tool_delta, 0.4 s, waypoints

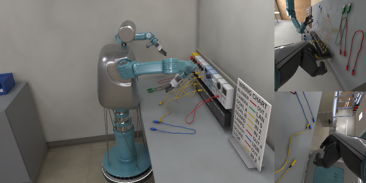R 146 770 1560, -54 74 39, -58 0 -81, 11, tips 17 28 107, 17 66 108, 6 43 74. L 194 692 2102, 67 74 6, -8 0 100, 11, tips 18 -28 106, 17 -66 108, 7 -43 74. Base. Camera 921, -4 44 90, 100 9 0

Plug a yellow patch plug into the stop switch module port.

R490493528466500463501t500500500i500500500m500501499 L500500500500500500501t500500500i500500500m500500500 B500500500
